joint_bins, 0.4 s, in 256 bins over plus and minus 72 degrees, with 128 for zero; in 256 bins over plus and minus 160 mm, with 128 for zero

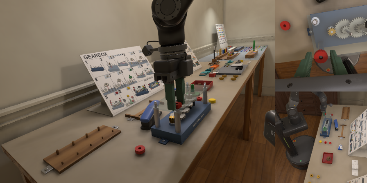R joints 6 29 112 0 39 -150, 402 -104 118, 0 0 -100, -59 -81 0, 36. Torso joints 471. Base. Camera 437 336 287, 14 -95 -28, -99 -11 -12

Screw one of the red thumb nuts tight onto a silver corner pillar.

128 128 128 128 128 121 36 128 128 128 128
